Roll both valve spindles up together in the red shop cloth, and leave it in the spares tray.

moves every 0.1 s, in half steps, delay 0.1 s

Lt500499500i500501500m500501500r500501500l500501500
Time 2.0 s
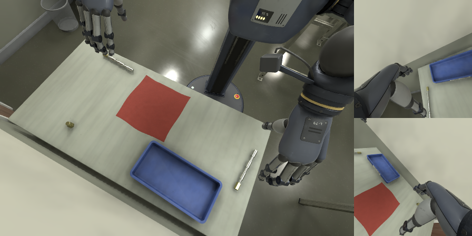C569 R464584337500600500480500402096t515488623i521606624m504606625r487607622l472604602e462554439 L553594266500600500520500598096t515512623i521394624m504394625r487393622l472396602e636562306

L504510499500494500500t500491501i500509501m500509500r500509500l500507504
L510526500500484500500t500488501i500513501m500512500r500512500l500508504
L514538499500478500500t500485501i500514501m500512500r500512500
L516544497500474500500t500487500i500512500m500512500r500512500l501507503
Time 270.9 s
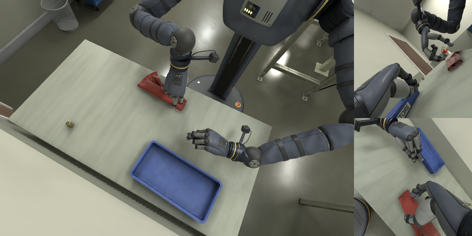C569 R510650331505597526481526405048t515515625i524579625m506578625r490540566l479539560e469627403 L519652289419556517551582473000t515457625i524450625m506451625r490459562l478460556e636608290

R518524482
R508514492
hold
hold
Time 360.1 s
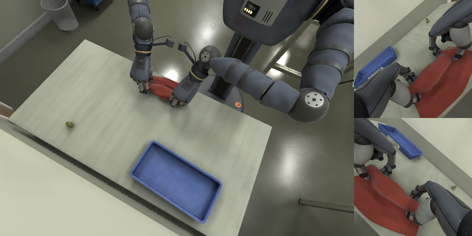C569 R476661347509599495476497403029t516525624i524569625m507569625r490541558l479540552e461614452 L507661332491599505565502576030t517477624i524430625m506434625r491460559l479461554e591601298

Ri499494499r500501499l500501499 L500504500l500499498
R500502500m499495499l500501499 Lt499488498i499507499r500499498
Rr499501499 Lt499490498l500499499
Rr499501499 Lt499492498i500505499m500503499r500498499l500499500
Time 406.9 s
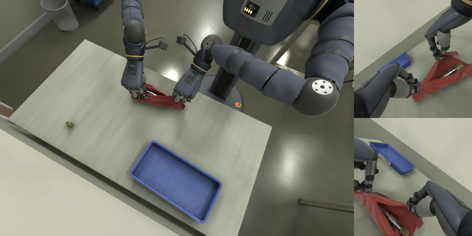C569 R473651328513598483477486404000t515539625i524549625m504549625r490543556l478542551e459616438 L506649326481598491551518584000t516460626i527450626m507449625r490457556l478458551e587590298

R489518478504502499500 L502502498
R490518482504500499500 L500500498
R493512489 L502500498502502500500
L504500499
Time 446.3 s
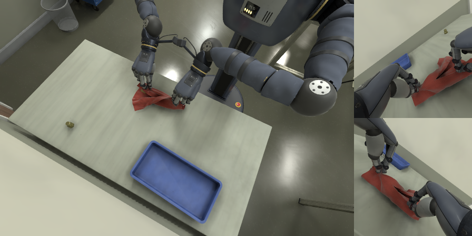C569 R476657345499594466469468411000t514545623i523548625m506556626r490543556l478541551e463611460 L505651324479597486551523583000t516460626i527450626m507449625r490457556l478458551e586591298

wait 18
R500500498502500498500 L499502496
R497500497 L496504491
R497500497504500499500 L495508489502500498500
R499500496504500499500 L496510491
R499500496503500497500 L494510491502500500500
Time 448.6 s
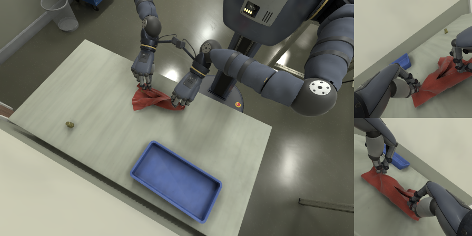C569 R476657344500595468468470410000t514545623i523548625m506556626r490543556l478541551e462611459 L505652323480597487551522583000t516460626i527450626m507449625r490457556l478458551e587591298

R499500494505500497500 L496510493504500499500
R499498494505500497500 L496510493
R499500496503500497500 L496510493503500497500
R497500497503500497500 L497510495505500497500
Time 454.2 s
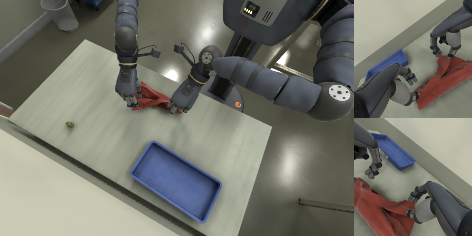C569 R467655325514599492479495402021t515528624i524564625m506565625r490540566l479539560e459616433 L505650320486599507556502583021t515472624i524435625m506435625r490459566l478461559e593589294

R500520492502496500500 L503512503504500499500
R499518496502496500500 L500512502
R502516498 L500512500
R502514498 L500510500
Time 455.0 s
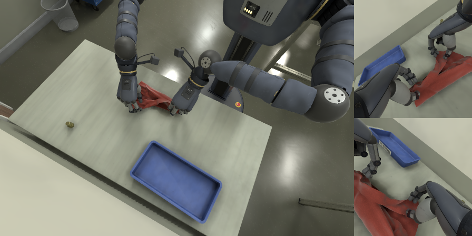C569 R468661324515599494483496401021t515528624i524564625m506565625r490540566l479539560e460619431 L505655321487599509556500583021t515472624i524435625m506435625r490459566l478461559e593592295

hold
R500502500
hold
Rt500504500i500495500m500496500 Lt500496500i500503500m500504500
Li500504500
Rt500504500i500494500m500496500 L500500498t500496500i500504500m500505500
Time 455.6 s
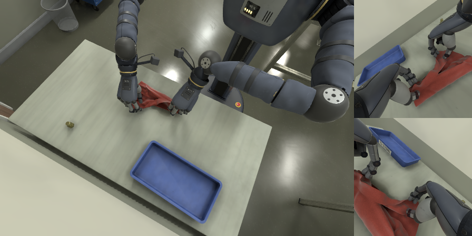C569 R468661324515599494483496401015t515531624i524561626m506561625r490540566l479539560e460619431 L505655321487599509556500583016t515469624i524437625m506438625r490459566l478461559e593592295

Rt500504500i500494500m500496501 Lt500496500i500505500m500505500
Rt499504500i500494500m500496501 Lt500496500i500505500m500505500
Rt499504500i499494499m500496500 Lt500496500i500505500m500505500
Rt500504500i499494499m500495500 Lt500496500i500505500m500505500
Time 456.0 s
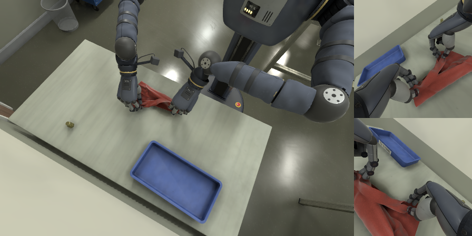C569 R468661324514599493483496402004t515536624i524554626m506556625r490540566l479539560e460619431 L505655320487599509556500583005t516464624i524443625m506444625r490459566l478461559e593592295

Rt500504500i500495499m500496500 Lt499496500i500505500m500505500
Rt500505500i500496500m500496501 Lt499496500i500505500m500505500
Rt500505500i500496500m500496501 Lt500496500i500505500m500505500
Rt500506500m500496501 Lt500494500i500506499m500505500
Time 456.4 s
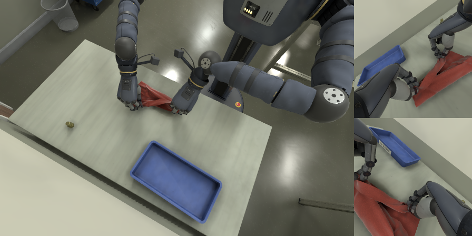C569 R468661324514599493483496402000t515540625i524549625m506550625r490540566l479539560e460619431 L505655320487599509556500583000t515462625i524448626m506449626r490459566l478461559e593592295

Rt500506499m500497500 Lt500493499
R500506502t500507499m500498500 Li499502499m500503498
Rt501508497i499497499m500498499l500500499 L500502500t501489496i498505498m499507496r500500499l501500499
R498506502t502513495i498494498m500496498r500500497l500500498 Lt501484494i497507497m499509495r500500497l501500497
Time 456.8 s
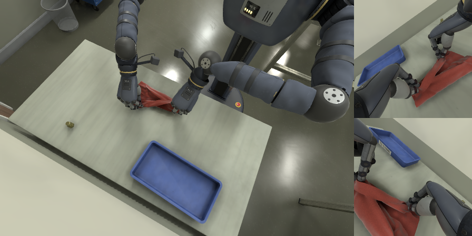C569 R468661324514599493483496402000t514541626i524548625m506547625r490540566l479539560e460619431 L505655320487599509556500583000t515462626i524452625m507450627r490459566l479461559e593592295

Rt502517493i497492497m499494496l501500497 Lt502480493i497508497m498511495
Rr500500497 Lr500500497l500500497
R500504500r500500497l501501497 Lr500500497
Rr500500497 Ll500500498
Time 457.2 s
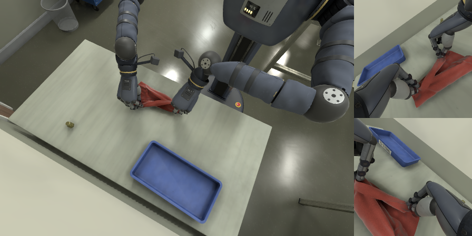C569 R467661324514599493483496402000t515542625i524547625m505547624r490540562l479539556e460619431 L505655320487599509556500583000t514462626i523452625m504451627r490460562l479460556e593592295

Rr500500497l500500498 Lm501509495r500500497l501499498
Rr500501497l500500498 Li498507497l501499498
Rl500500498 Lr500499497l500499498
Rr500501498l500501498 Ll500500498
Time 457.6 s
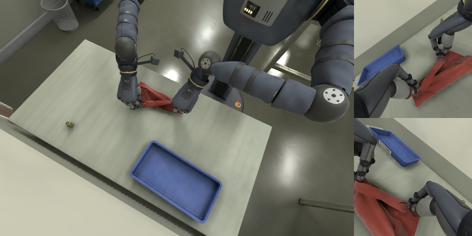C569 R467661324514599494483496402000t515542625i524547625m505547624r490541559l479540553e460619431 L505655320487599509556500583000t515461626i523453625m507451627r490459558l479459553e593592295

Rt502518493i497492497m500493497r500501498 Lt502478492i498508497m498511494l500499498
R498498500t503522491i496490496m500491496l500501499 L500498500t503474490i497510496m498512493r499499499
R498492500t503522490r499501499l500501499 L500496500t503473489m498513492l500499499
R500486500m499492495r499501499 L500494502r500499499
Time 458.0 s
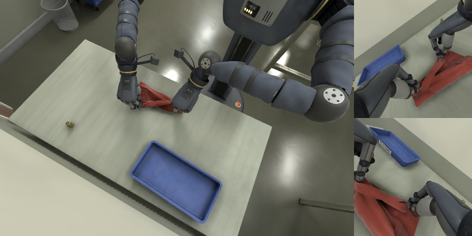C569 R467661324515599494483496401000t516543624i525547625m506545624r490542557l478541552e460619431 L505655320487599509556500583000t515461626i525454624m505451627r490458557l479458551e594592295

R500482502l500501499 L500492502r500499499
R503482503r500501499 L503492503
R503482505t502521491 L503494503
R504484507 L502494502
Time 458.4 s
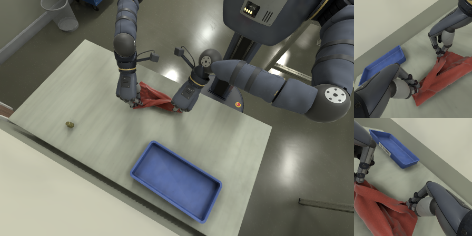C569 R468657325515599494483496402000t516544624i525547625m506545624r490543556l478542551e459617432 L506653321487599509556500583000t515461626i525454624m506451627r490457556l478458551e594591294

R504488507
R503494505t499499500i499503501m500505501r500499502l501499502 L500498502
R500498502r500498505l501498505
Rr500498507l501498506
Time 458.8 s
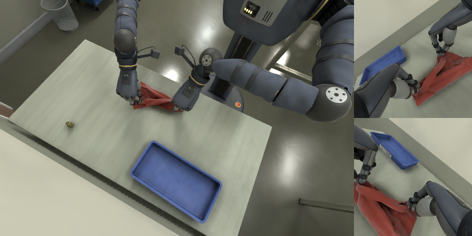C569 R468655326515599494483496402000t515542625i524549625m506548624r490542558l479541553e459616433 L506653321487599509556500583000t515461626i525454624m506451627r490457556l478458551e594591294

Rt501514495i498495498m500497498r500499504l500499504
Rt501517494i498493497m500495497r500501500l500501500
Rr500501498l500501498
Rt501512496i499496498m500496499r500501497
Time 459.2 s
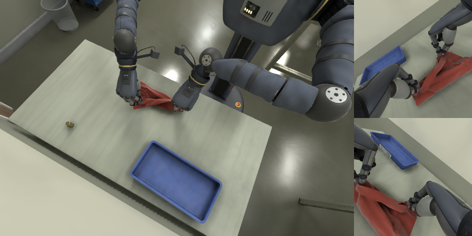C569 R468655326515599494483496402000t515544624i524548625m506548624r490541561l478540556e459616433 L506653321487599509556500583000t515461626i525454624m506451627r490457556l478458551e594591294

Rt501508497i499498499m500498500l501500498
Rt501506498i499499499m500499500r500499500l501500500
Rt500504499i500501500m500501500r500499503l501499502
Rt500507498i500499500m500499500
Rt501508497i499498499m500499499
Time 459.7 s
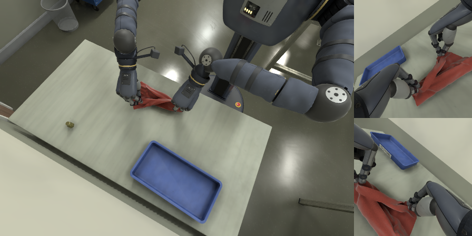C569 R468656326515599494483496402000t515542625i524549625m506549625r490541562l479540556e459617433 L506653321487599509556500583000t515461626i525454624m506451627r490457556l478458551e594591294

Ri499498499
Rt500508497m499498499
Rt501515494i498492497m499494497r500500499l500501499
Rt501517493i497491496r500500497l500500498
Rt501515494i497492497l500500498
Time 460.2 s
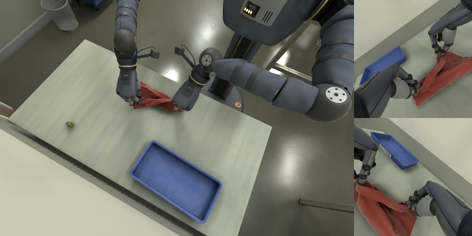C569 R468656326515599494483496402000t515545624i524550626m506548624r490541561l479540555e459617433 L506653321487599509556500583000t515461626i525454624m506451627r490457556l478458551e594591294

Rr500501498l500501498
Rr500501498
Rt501513495i498492497l500501499
Rm500495497
Rt501512496m500495498
Ri498493497m500496498
Rt501510496i499494497m499497498
Rt500507497i499495498m500498499r500500501
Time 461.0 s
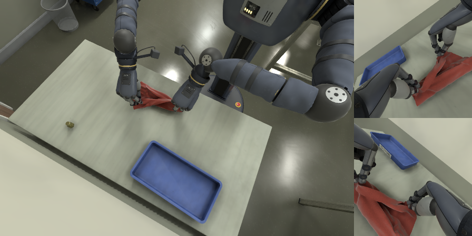C569 R468656326515599494483496402000t516545624i524551626m506549625r490542558l478541553e459617433 L506653321487599509556500583000t515461626i525454624m506451627r490457556l478458551e594591294

Rt501511496i498493498m500496498l501499501
Rt501515494i497491497m500494497l501500500
Rt500511496i498493497m499495498r500500499
Rt500506498i498495498m499498499r499500500
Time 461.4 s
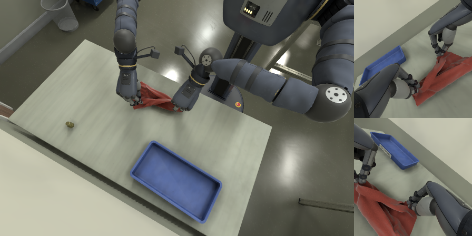C569 R468656326515599494483496402000t516545624i524551626m507549624r490542559l479541554e459617433 L506653321487599509556500583000t515461626i525454624m506451627r490457556l478458551e594591294

Rt500508497i498495498m499497499r500500501l500500501
Rt500511496i498493497m500496498r500500501
Ri498493497
hold
Rl500500499
Rr500500499
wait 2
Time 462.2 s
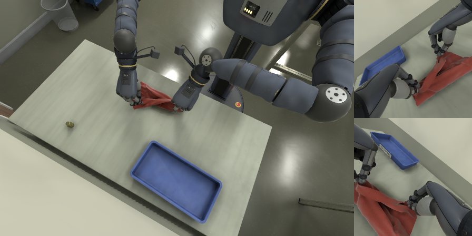C569 R468656326515599494483496402000t516546624i524551626m506549625r490541559l478541553e459617433 L506653321487599509556500583000t515461626i525454624m506451627r490457556l478458551e594591294

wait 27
R500500502499500504500t500508497i498495498m500498498r500500501l501500501
R498500502497500507500t500498499i500503500m500506500r500500502l500500502
R498500500497500507500t499486500i501511500m500513501r500500504l501498503
R498500500498498509500t499482501i501513500m500515501r500500504l501498504
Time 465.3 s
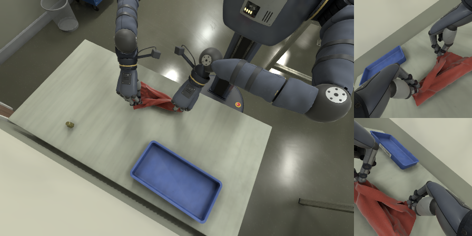C569 R468656326511599492483494402000t516545623i524554626m506552624r490541560l478541555e459616433 L506653321487599509556500583000t515461626i525454624m506451627r490457556l478458551e594591294

R500502500498498509500i499510500m500511501
R498504500497500507500t500493500r500500502l500500502
R498506500499500504500r500500502
R498506500499500504500l500500501
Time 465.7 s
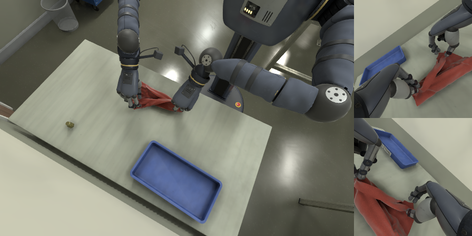C569 R467656326506599491484492402022t515528624i524565626m506565626r490541564l479539558e459617434 L506653321487599509556500583000t515461626i525454624m506451627r490457556l478458551e594591294

R500508500r500499501l500500501
R500512500
R500520500r500499501
R500526500
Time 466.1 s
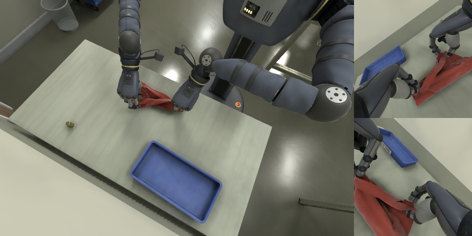C569 R467659326504599491484491402023t515528624i523565626m506565626r490540566l479539559e459618434 L506653321487599509556500583000t515461626i525454624m506451627r490457556l478458551e594591294

R500518502
hold
R500504500
L500500498
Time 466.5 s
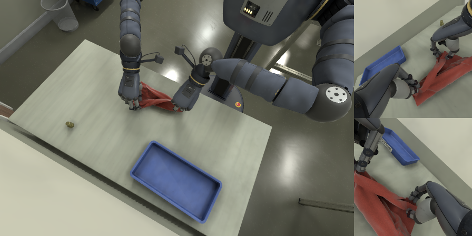C569 R467661326505599491484491402022t515528624i523565626m506565626r490540566l479539560e460618434 L506653321487599509556500583000t515461626i525454624m506451627r490457556l478458551e594591294

Rt500502501i500495500m500495500
Rt500503501i500494500
Rt500504501i500494500m500494500
Rt500505500i500494500m500494500
Rt500506500i500494500m500494500
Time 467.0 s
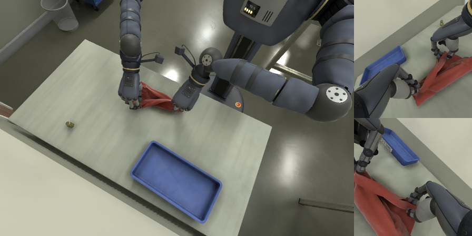C569 R467661327505599491484491402013t515531625i523559626m506560626r490540566l479539560e460618434 L506653321487599509556500583000t515461626i525454624m506451627r490457556l478458551e594591294

Rt500507499i500493499m500494499
Rt499506499i500493499m500494499
Rt499506500i500494500m500495500
Ri500495499m500495500
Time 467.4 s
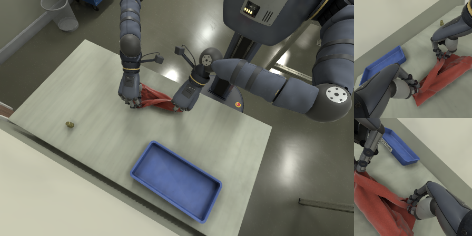C569 R467661327505599491484491402000t515537624i524552626m506552625r490540566l479539560e460618434 L506653321487599509556500583000t515461626i525454624m506451627r490457556l478458551e594591294

Rt500506500i500495499m500495500
Rt500506499i499498499m500499499
R498506500500500502500t501511497i498496499m499496498r500500499l500500499
Rt501516494i497493497m499493496r500500497l500500497
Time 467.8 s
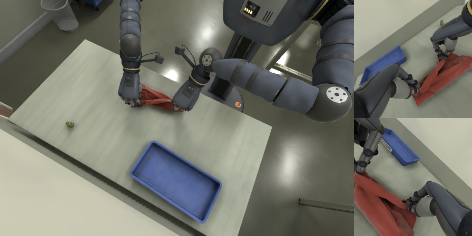C569 R467661326504599490484491402000t515539626i524550625m506551626r490540566l479539560e460618434 L506653321487599509556500583000t515461626i525454624m506451627r490457556l478458551e594591294

Rt502519493i497490496m499491495l501500497
Rr500500497
Rr500500497l501501497
Ri497492497
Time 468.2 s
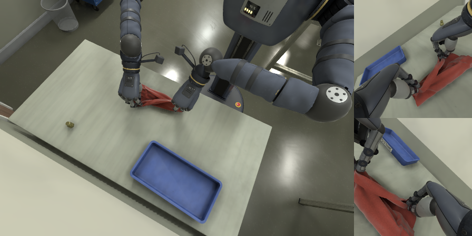C569 R467661326504599490485491402000t515539625i524548625m506550626r491540562l479539556e460619434 L506653321487599509556500583000t515461626i525454624m506451627r490457556l478458551e594591294

Rt502520493i497491497m499491496r500500497l500500498
R498504500t503525490i496489495m499489494r500500497l500500498
R498500500l500500498
R498498500r499501498l500501498
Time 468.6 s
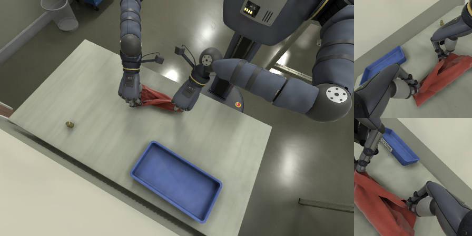C569 R466661326504599491484491402000t515542625i526547625m504547624r491540559l479540553e460618434 L506653321487599509556500583000t515461626i525454624m506451627r490457556l478458551e594591294

R500494500t502523490
R502488502r500501498l500501499
R503486503r500501499l500501499
R503482503
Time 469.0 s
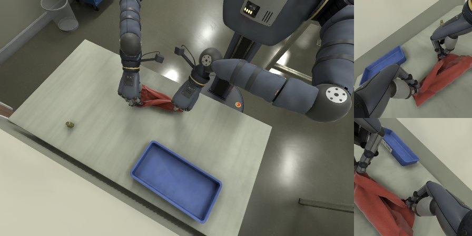C569 R467659327504599491484491402000t515545624i526548625m503546624r490541557l479541551e459618435 L506653321487599509556500583000t515461626i525454624m506451627r490457556l478458551e594591294

R503480505r500502499
R503486503
hold
hold
